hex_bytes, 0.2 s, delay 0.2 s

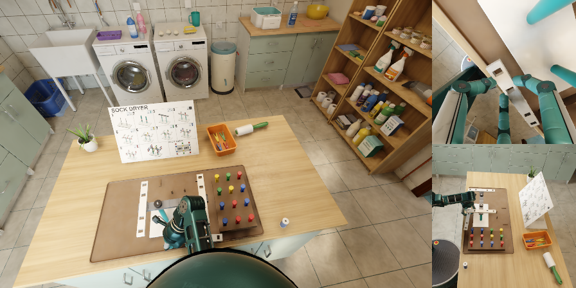R -132 819 216, 0 100 0, 83 0 56, 32, tips 0 -23 151, 23 13 152, -20 12 151. Base. Head 5 49. Camera 1735, 0 75 66, 100 0 0

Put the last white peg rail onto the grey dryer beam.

7FB8007F0801801812E228008008008008008007FB80E803800800800800800
